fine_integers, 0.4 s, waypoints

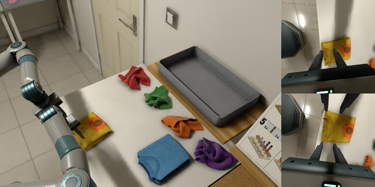R 535 -95 110, 26 7 -96, 95 13 27, 43. L 516 48 111, 28 -7 -96, 96 12 27, 43. Base. Camera 439 -799 1115, 37 58 -73, 84 -54 0
53463,-9520,11037,19520,22401,3448,4283,51593,4762,11083,19185,21457,1988,4292,0,0,0

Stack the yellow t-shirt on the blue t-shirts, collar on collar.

61386,-8133,10643,20556,23464,1558,4683,59617,5862,10775,19913,22495,-55,4692,11,3,-1
